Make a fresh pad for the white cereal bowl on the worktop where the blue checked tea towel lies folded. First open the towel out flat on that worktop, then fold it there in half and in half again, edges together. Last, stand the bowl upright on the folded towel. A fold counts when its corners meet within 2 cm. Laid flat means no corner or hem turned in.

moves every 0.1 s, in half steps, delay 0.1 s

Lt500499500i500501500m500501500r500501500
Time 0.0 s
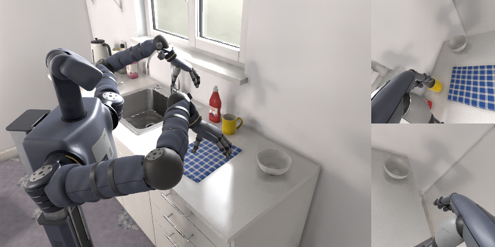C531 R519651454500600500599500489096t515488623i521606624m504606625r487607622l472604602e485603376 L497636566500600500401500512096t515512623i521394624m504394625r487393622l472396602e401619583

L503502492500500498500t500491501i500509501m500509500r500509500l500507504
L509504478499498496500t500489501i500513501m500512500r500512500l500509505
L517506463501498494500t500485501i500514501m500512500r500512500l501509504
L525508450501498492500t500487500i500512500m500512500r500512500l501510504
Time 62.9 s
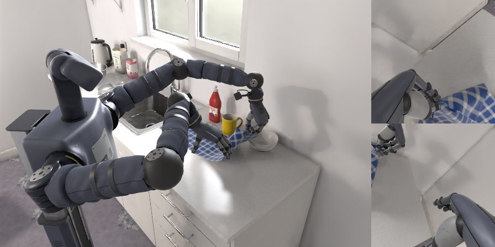C531 R519651454500600500599500489096t515488623i521606624m504606625r487607622l472604602e485603376 L566668513474591533443458571000t515463625i522448626m505449625r487453622l472451609e492605538

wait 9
R500502500 L500498500
R500508500e500508500 Le498508502
R500516500e500518500 Le498516502
R500524500e500526500 Le498522500
R500530500e500530500 Le498526500
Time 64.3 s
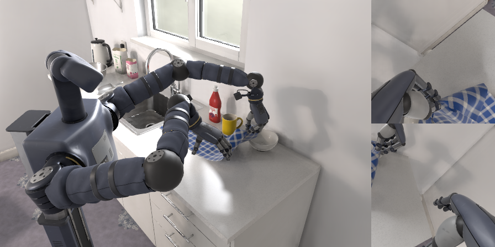C531 R519653454500600500599500489096t515488623i521606624m504606625r487607622l472604602e485605376 L566668513474591533443458571000t515463625i522448626m505449625r487453622l472451609e492607538

R498534498e500534500 Le498530500
R498536498e500536500 Le500532498
R500536500e500536500 Le500536498
R500534500e498534500 Le502538498
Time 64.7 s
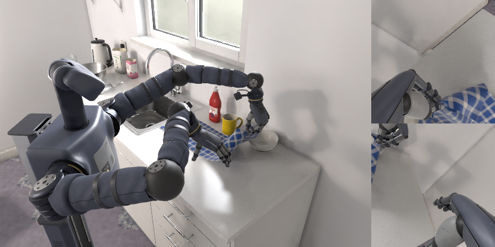C531 R519661454500600500599500489096t515488623i521606624m504606625r487607622l472604602e486613376 L566668513474591533443458571000t515463625i522448626m505449625r487453622l472451609e492613538

R500528500e498530500 Le502534498
R500522500e500526500 Le502526498
R500516500e500518500 L498500498e500516498
R498510500 Le500508500
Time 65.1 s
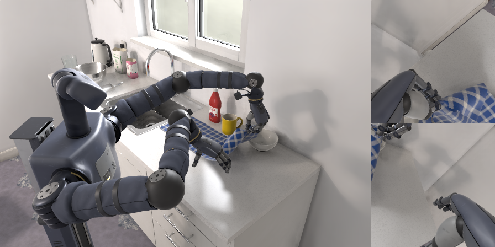C531 R519667454500600500599500489096t515488623i521606624m504606625r487607622l472604602e485619376 L566668513474591533443458571000t515463625i522448626m505449625r487453622l472451609e492620538

hold
hold
hold
hold
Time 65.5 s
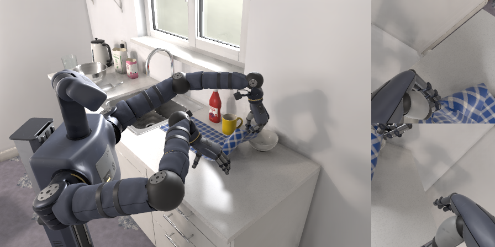C531 R519668454500600500599500489096t515488623i521606624m504606625r487607622l472604602e486620376 L566668513474591533443458571000t515463625i522448626m505449625r487453622l472451609e492621538

R500500498
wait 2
R500500500
hold
L501506496497500496500
L504512489493500493500
L510520482486500490500
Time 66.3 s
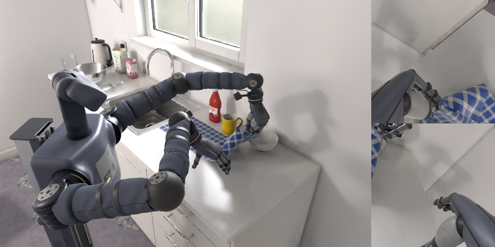C531 R519668454500600500599500489096t515488623i521606624m504606625r487607622l472604602e486620376 L566668513475591532443459571000t515463625i522448626m505449625r487453622l472451609e492622538

L513528478480500485500
L517538475477500481500
L517544475475500479500
L515546476473500480500
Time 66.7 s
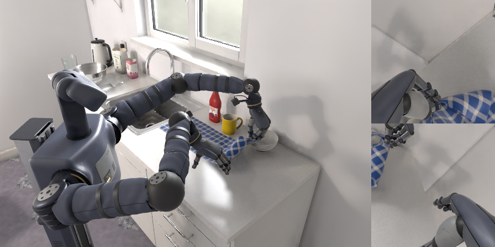C531 R519668454500600500599500489096t515488623i521606624m504606625r487607622l472604602e486620376 L570675508485597520439475576000t515463625i522448626m505449626r487453622l472451609e490624544

L513548476473500480500
L511544480477500481500
L506536485480500485500
L504526489484500488500
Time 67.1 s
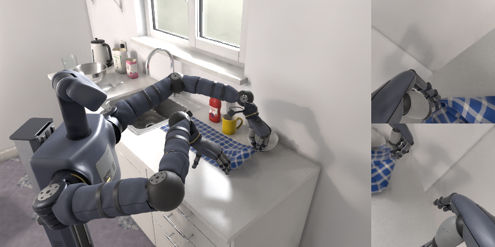C531 R519668454500600500599500489096t515488623i521606624m504606625r487607622l472604602e486620376 L573685502500600501438499578000t515462625i522448626m505449626r487453622l472451609e487626549

L503518493491500493500
L501508496495500497500
hold
hold
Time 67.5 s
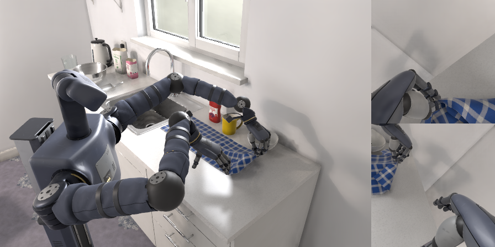C531 R519668454500600500599500489096t515488623i521606624m504606625r487607622l472604602e486620376 L574689500506600493438509578000t515462625i522448626m505449626r487453622l472451609e486626550

hold
Re498502500 L500500500e499496496
R500510500e498512500 L500510500e499504496
R500524500e500526500 L500524500e500522500
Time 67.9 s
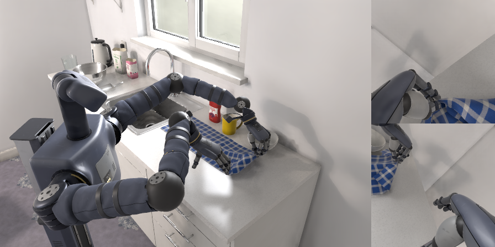C531 R519669454500600500599500489096t515488623i521606624m504606625r487607622l472604602e485621376 L574690500506600493438509578000t515462625i522448626m505449626r487453622l472451609e486626550

R500540500e502536500 L500538500e500536502
R500548500e502540500 L500548500e500542502
R500542500e500540500 L500542500e500538500
R500536500e500538500 L500536500e500538500
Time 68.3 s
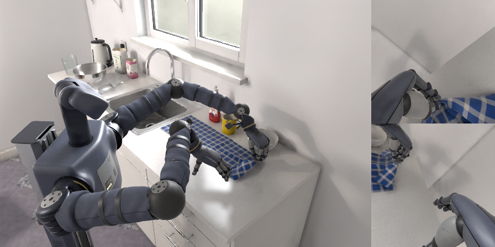C531 R519678454500600500599500489096t515488623i521606624m504606625r487607622l472604602e486628376 L574699500506600493438509578000t515462625i522448626m505449626r487453622l472451609e486633550

R498534498e500536500 L500534498e500538500
R498536498e500536500 L500536500e500536500
R500534500e500536500 L500534500e498534500
R500524500e498532500 L500524500e496530501
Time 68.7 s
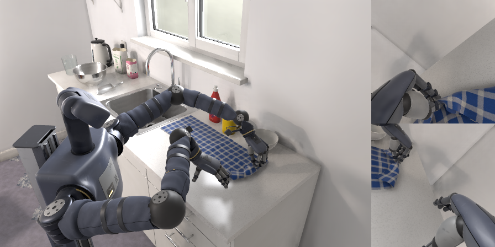C531 R519686454500600500599500489096t515488623i521606624m504606625r487607622l472604602e486636376 L574707500506600493438509578000t515462625i522448626m505449626r487453622l472451609e487641550

R500510500 Le496516501
hold
hold
hold
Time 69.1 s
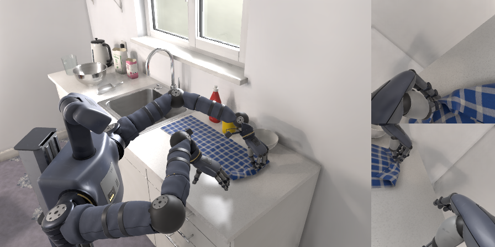C531 R519688454500600500599500489096t515488623i521606624m504606625r487607622l472604602e485640376 L574708500506600493438509578000t515462625i522448626m505449626r487453622l472451609e486645550

hold
hold
hold
L500500498
L503500493
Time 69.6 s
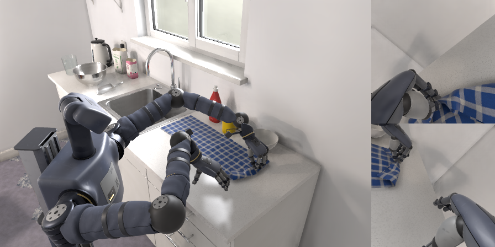C531 R519688454500600500599500489096t515488623i521606624m504606625r487607622l472604602e485640376 L574709500506600493438509578000t515462625i522448626m505449626r487453622l472451609e486645550

L508500489
L512500486
L510500486e509492480
L508500489e507488481
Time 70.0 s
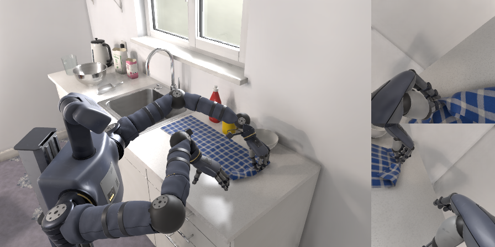C531 R519688454500600500599500489096t515488623i521606624m504606625r487607622l472604602e485640376 L576709498506600493438509578000t515462625i522448626m505449626r487453622l472451609e488646548

L506500489
hold
L502502498
hold
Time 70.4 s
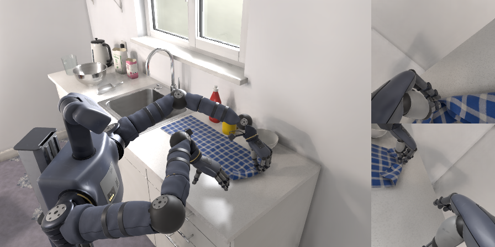C531 R519688454500600500599500489096t515488623i521606624m504606625r487607622l472604602e485640376 L578709496506600493438509578000t515462625i522448626m505449626r487453622l472451609e489644545

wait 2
Li498494501m499493500r501493500l499494500
Ll496489503
Li498493501m499493500r501493500l496488503
Li498494500m500493499r501492500l497488502
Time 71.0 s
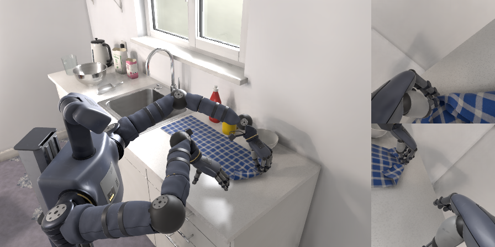C531 R519688454500600500599500489096t515488623i521606624m504606625r487607622l472604602e485640376 L578709496506600493438509578000t516450621i522436629m505440627r488449622l471446610e489644545

L500498500i499494500m500493499r501492501l498487501
Li499494500m500493499r501491501l498487500
Li500494499m500491500r500490502l499487500
Li500494499m500491500r500490501l500487498
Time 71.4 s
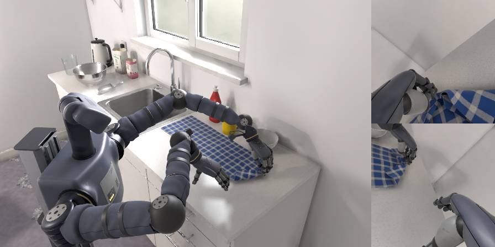C531 R519688454500600500599500489096t515488623i521606624m504606625r487607622l472604602e485640376 L578709496506600493438509578000t517433612i521424629m504431626r489439622l467430612e489644545

Li500494499m500490500r499490501l501487498
Li500494499m500490500r500490500l502487497
Li500494498m500490499r499490500l503490497
Li500494498m500489499r500490500l504492497
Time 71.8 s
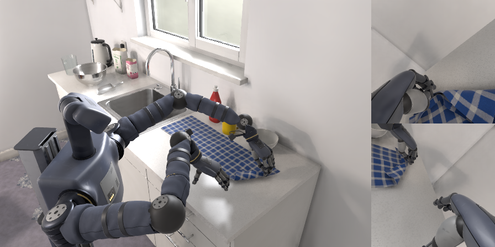C531 R519688454500600500599500489096t515488623i521606624m504606625r487607622l472604602e485640376 L578709496506600493438509578000t519428608i521416628m504420626r489427624l468413610e489644545

Li500492498m500490499r499490499l504495498
Lr500490499
Lr499490498
Lr500492499
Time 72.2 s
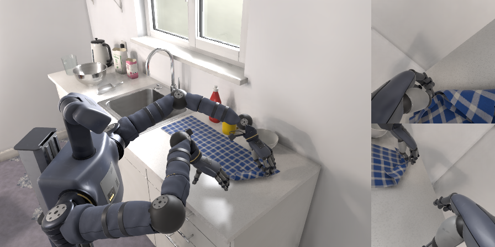C531 R519688454500600500599500489096t515488623i521606624m504606625r487607622l472604602e485640376 L578709496506600493438509578004t520426607i521408625m504407625r488414623l473406607e489644545

L500492500500498498500
L500484500
L503476504498496498500
L505476505495494497500
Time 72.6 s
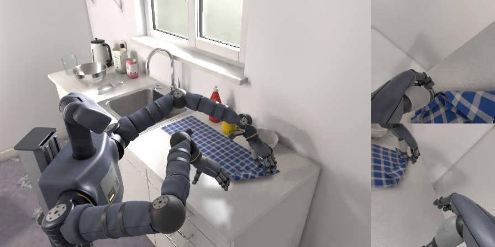C531 R519688454500600500599500489096t515488623i521606624m504606625r487607622l472604602e485640376 L578707496507599493437510577005t519426607i521407625m504407625r488407622l473405607e489643545

L503484504
hold
L500500500
hold
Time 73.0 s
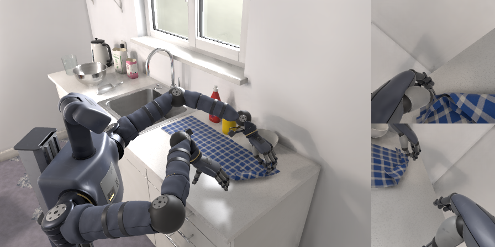C531 R519688454500600500599500489096t515488623i521606624m504606625r487607622l472604602e485640376 L579704497509599491435512575005t519426607i521407625m504407625r488406622l473405607e488642546

L502498502500498500500t498521511i500516500m500516500r500515500l500512502
L510494511497488496500t501559518i500509500m500509500r500509500l499506502
L521490519493480495500t496559516
L526492523493478495500t499542507m500499500l499500500
L528498526495478495500t496518500l500502500
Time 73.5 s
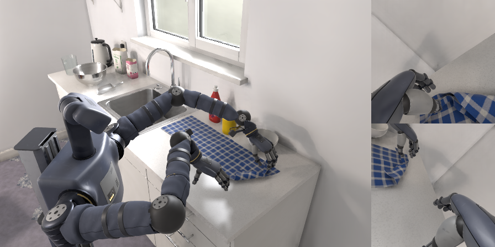C531 R519688454500600500599500489096t515488623i521606624m504606625r487607622l472604602e485640376 L581703499511599489430516570040t519471625i521417625m504417625r488416622l472412609e487641546

L530502524497478494500t498507499
L529506522497480496500t497504499l501500500
L525506517497484496500t499502499
L520508513500488498500t500501500
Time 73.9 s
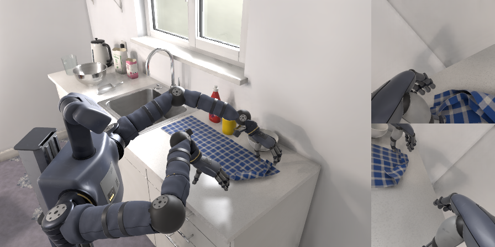C531 R519688454500600500599500489096t515488623i521606624m504606625r487607622l472604602e485640376 L588703504516598489420520557058t515489625i521416625m504416625r488416622l472414609e488641545

L513506508500492498500
L508504503500494498500
hold
L500500500
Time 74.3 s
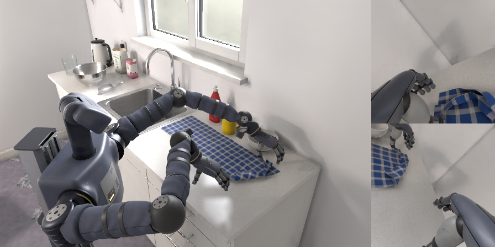C531 R519688454500600500599500489096t515488623i521606624m504606625r487607622l472604602e485640376 L591704506519598489417522551059t515490624i521416625m504416625r488416622l473414609e489642544

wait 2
L500504502
L501508504
L501514504
L501518504
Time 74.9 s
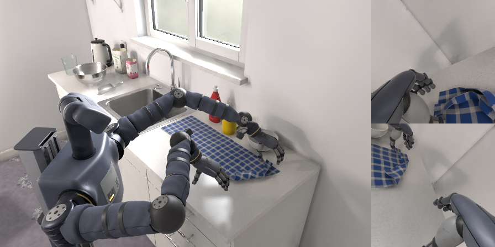C531 R519688454500600500599500489096t515488623i521606624m504606625r487607622l472604602e485640376 L591705507519598489416521551059t515490625i521416625m504416625r488416622l473414609e489642544

L503516504
L503514504
L500510502e503502493
L500506502e503496493
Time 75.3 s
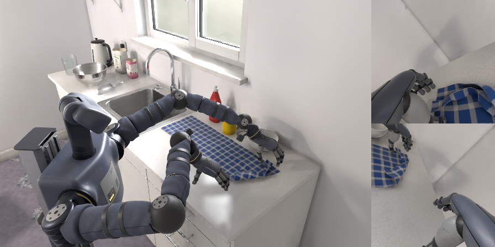C531 R519688454500600500599500489096t515488623i521606624m504606625r487607622l472604602e485640376 L592709508519598489416521551059t515490625i521416625m504416625r488416622l473414609e490645544

hold
hold
hold
hold
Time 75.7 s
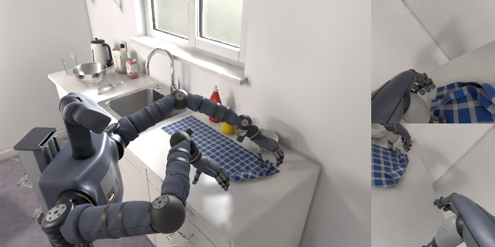C531 R519688454500600500599500489096t515488623i521606624m504606625r487607622l472604602e485640376 L592710508519598489416522551059t515490625i521416625m504416625r488416622l473414609e490644543

hold
L500500498t500496500i500505500m500505500r500505500l500505500
L500502498
L500504500t500495500i500505500m500505500
L500504500t500496500i500505500m500505500r500505500l500504500
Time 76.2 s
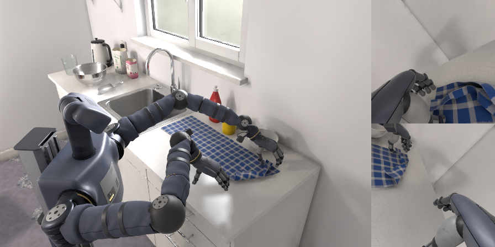C531 R519688454500600500599500489096t515488623i521606624m504606625r487607622l472604602e485640376 L592710508519598489416521551052t515487625i521420625m504420625r488420622l473418609e490644543

Lt500496500i500505500m500505500r500505500l500504500
L498502500t500496500i500505500m500505500r500506500l500504500
Lt500496500i500505500m500505500r500506500l500504500
Lt500496500i500505500m500505500r500506500l500505500
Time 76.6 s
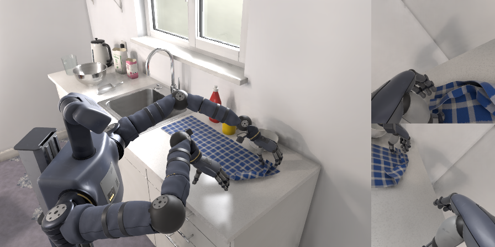C531 R519688454500600500599500489096t515488623i521606624m504606625r487607622l472604602e485640376 L592711508519598489416521551042t515483625i521426625m504426625r488426622l473423609e490645543

Lt500495500i500505500m500505500r500506500
Lt500495500i500505500m500505500r500506500l500505500
Lt500495500i500505500m500505500r500506500l500505500
Lt500495500i500505500m500505500r500506500l500505500
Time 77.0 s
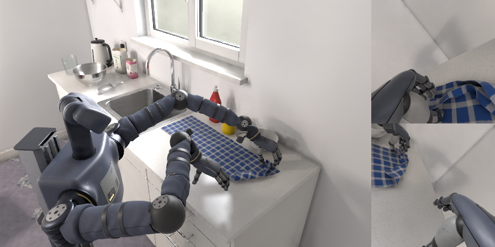C531 R519688454500600500599500489096t515488623i521606624m504606625r487607622l472604602e485640376 L592711508519598489416522551030t515477625i521432625m504432625r488433622l472428609e490645544

Lt500495500i500505500m500505500r500506499l500505500
Lt500495500i500505500m500505500r500506499l500505500
Lt500494500i500505500m500505500r500506500l500505500
Lt500495500i500505500m500505500l500505500
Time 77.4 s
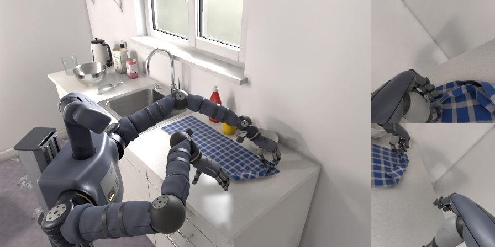C531 R519688454500600500599500489096t515488623i521606624m504606625r487607622l472604602e485640376 L592711508519598489416522551019t515472625i521438625m504438625r488441621l472435609e490645544

Lt500494500i500505500m500505500r500505500l500505500
Lt500494500i500505500m500505500r500505500l500506500
Lt500494500i500506500m500505500r500505500l500506500
Lt500494500i500506500m500506500r500505500l500506500
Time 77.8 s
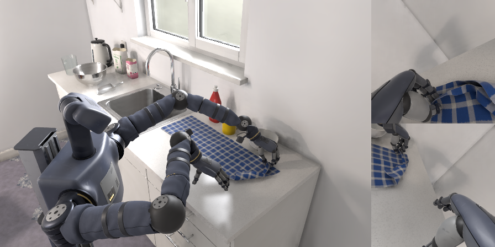C531 R519688454500600500599500489096t515488623i521606624m504606625r487607622l472604602e485640376 L592711508519598489416522551006t515465625i521444626m504444626r488447622l472441609e490645544

Lt500494500i500506500m500506500r500505500l501506500
Lt499494500i500506499m500506500r500504500l501506500
Lt499492499i500506498m500505499l501505500
Lt500493499i500504499m500502499
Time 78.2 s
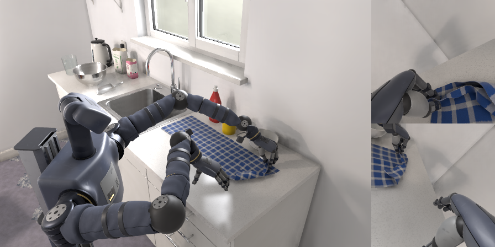C531 R519688454500600500599500489096t515488623i521606624m504606625r487607622l472604602e485640376 L592711508519598489416522551000t515462626i521448626m504450626r488452622l472449610e490645544

Lt502482493i499511496m500505497
Lt503470486i498518492m501509495
Lt505462480i497523490m501511494
hold
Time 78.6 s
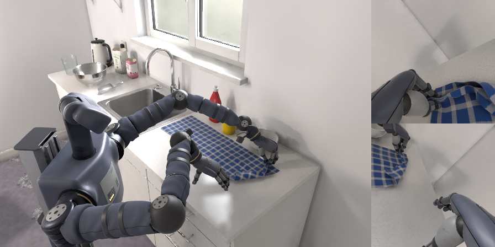C531 R519688454500600500599500489096t515488623i521606624m504606625r487607622l472604602e485640376 L592711508519598489416522551000t515460625i521449626m504451626r488453622l473451609e490645544

Lt504464481
L500500498t504464481
hold
hold
hold
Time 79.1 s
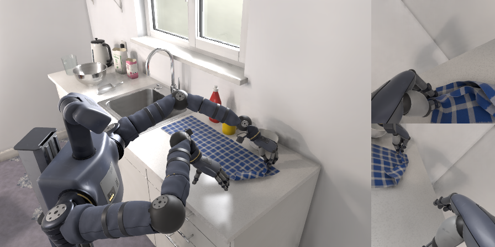C531 R519688454500600500599500489096t515488623i521606624m504606625r487607622l472604602e485640376 L592711508519598489416522551000t515459625i522450626m504451626r488453622l473451609e490645543

hold
hold
hold
L500500500
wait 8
R501496490500496500500 L498490498500502500500
R503494477500494500500 L496480499500504500500
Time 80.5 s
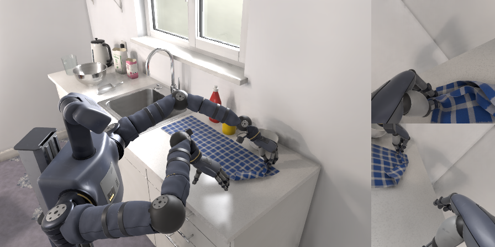C531 R519688454500600500599500489096t515488623i521606624m504606625r487607622l472604602e485640376 L592711508519598489416522551000t515459625i522450626m504451626r488453622l473451609e490645543

R507490463500490500500 L493466495498506498500
R509490450500486500500 L491456491497508496500
R512488442500482500500 L486446490497510496500
R513488435500478500500 L482442486497512496500
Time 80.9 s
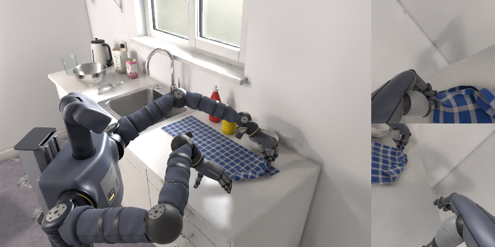C531 R521686447500600500600500496096t515488623i521606624m504606625r487607622l472604602e483641367 L591704507520597487419523554000t515459625i522450626m504451626r488453622l473451609e488642545

R511488436500478500500 L479440483497514494500
R511488440500482500500 L477440481495514495500
R510488446500484500500 L472442476495512497500
R509488450500484500500 L470444472495512497500
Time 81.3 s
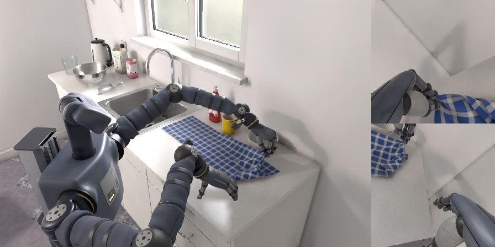C531 R524684433500600500599500512096t515488623i521606624m504606625r487607622l472604602e477644352 L586691503522596483426528561000t515459625i522450626m504451626r488453622l473451609e484637548

R511490452500486500500 L465448471495512497500
R511492454500488500500 L463450469495512497500
R510492458500486500500 L461456465495510497500
R508492460500486500500 L458464464495512497500
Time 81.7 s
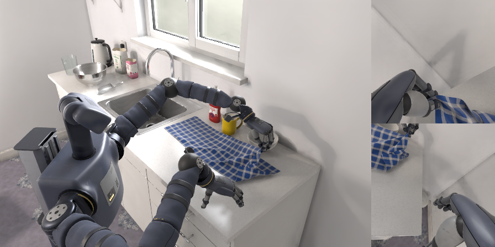C531 R526681422500600500597500523096t515488623i521606624m504606625r487607622l472604602e472647342 L579679496523595478432532567000t514459625i522450626m504451626r488453622l473451609e479631551

R506492461500488500500 L454470462495512497500
R507490463500490500500 L452474459495512497500
R505492467500490500500 L450478459495510497500
R506494469500490500500 L450480459495510497500
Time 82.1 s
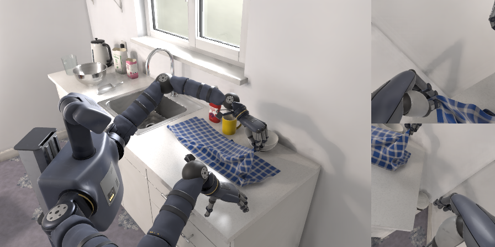C531 R528679414500600500595500532096t515488623i521606624m504606625r487607622l472604602e467649336 L569672487524593473439536571000t514459625i522450625m504451626r488453622l473451609e474627553

R506494471500492500500 L450482459493510497500
R504496475500492500500 L449484457493510497500
R505496477500492500500 L448488459495510497500
R505494479500492500500 L447492457495510497500
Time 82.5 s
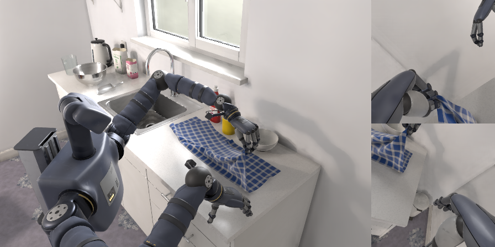C531 R529678407500600500592500539096t515488623i521606624m504606625r487607622l472604602e464651332 L558668478524592468446540574000t514459625i522451625m504451626r488453622l473451609e469624555

R504496483500494500500 L447500455495506497500e487496508
R502498486500496500500 L449508455496504499500e490492501
R503498490 L451516455496504499500e493488495
R503498492500498500500 L451524455496504499500e495488493
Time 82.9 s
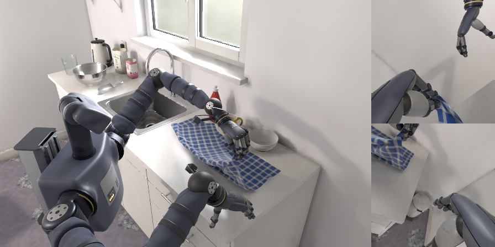C531 R530678403500600500590500544096t515488623i521606624m504606625r487607622l472604602e462652330 L546668468525590464450544575000t514459625i522451625m504451626r488453622l473451609e466622556

R501500492 L453528458e499490492
R501500492500498500500 L456532462498502498500e503492492
R501498492500496500500 L456534464496502499500
R501498492500496500500 L457534466496502499500
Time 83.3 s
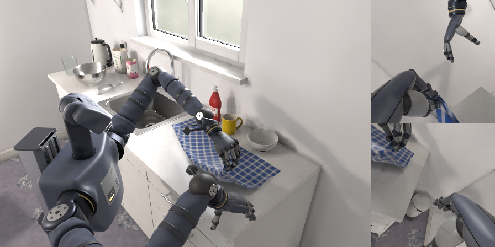C531 R531677402500600500589500545096t515488623i521606624m504606625r487607622l472604602e461652330 L536674458525589461452546575000t514459625i522451625m504451626r488453622l473451609e466620554

R501498494 L461540465
R501498494500498500500 L467546464500502500500
R499500494 L469552466
R499500496 L471556470e530506473
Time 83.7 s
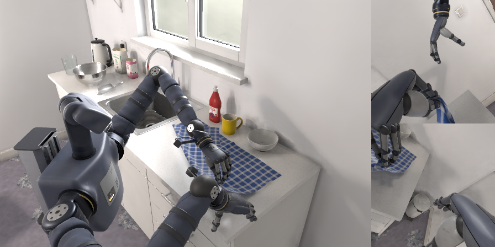C531 R531677400500600500588500547096t515488623i521606624m504606625r487607622l472604602e461653329 L528683450525588460454548575000t514459625i522451625m504451626r488453622l473451609e469618550

R500498498500498500500 L476550477e530516482
R500498498 L482538484e525520490
L486528490e519516493
R500500500 L491518493e513510494
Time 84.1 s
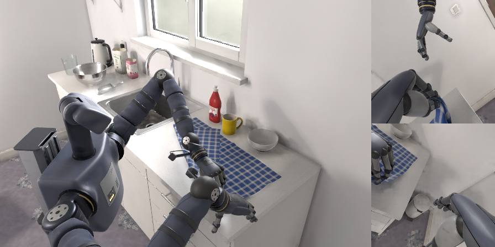C531 R531677399500600500588500548096t515488623i521606624m504606625r487607622l472604602e460653329 L522694445525588460454547575000t514459625i522451625m504451626r488453622l473451609e475620545

L495508495e506504497
Le502502500
hold
hold
